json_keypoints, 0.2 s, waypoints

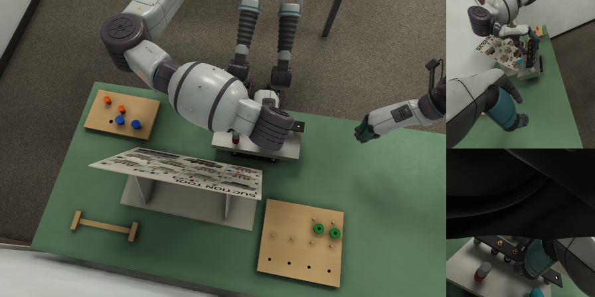R 625 39 916, -4 -2 -100, -100 -1 4, 27, tips 21 34 153, 33 82 154, 9 81 153. L 629 352 942, 0 0 -100, -43 90 0, 17, tips 21 -32 153, 23 -84 155, 8 -55 93. Base. Camera 1052 36 1772, -35 -10 -93, -19 98 -3
{"right": {"points": [629.5, 40.8, 1035.7, 648.1, 39.1, 914.8, 600.9, 38.5, 916.8], "thumb": [21.5, 33.8, 153.0], "index": [33.1, 81.6, 154.4], "middle": [8.8, 81.3, 153.4]}, "left": {"points": [629.2, 352.4, 1061.6, 621.0, 368.8, 941.6, 636.8, 335.5, 941.6], "thumb": [21.4, -32.1, 153.4], "index": [22.5, -84.2, 155.3], "middle": [8.1, -54.6, 92.9]}, "base": [0.0, 0.0, 0.000]}

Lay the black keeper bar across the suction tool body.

{"right": {"points": [631.3, 40.0, 1032.3, 641.8, 38.1, 911.6, 609.0, 37.7, 913.3], "thumb": [20.5, 44.8, 150.0], "index": [33.1, 77.6, 153.4], "middle": [9.0, 77.1, 152.8]}, "left": {"points": [628.5, 351.0, 1062.0, 621.0, 367.8, 942.0, 636.8, 334.7, 942.0], "thumb": [21.6, -31.7, 153.4], "index": [22.4, -84.0, 155.2], "middle": [8.5, -54.3, 92.3]}, "base": [0.0, -0.1, 0.000]}
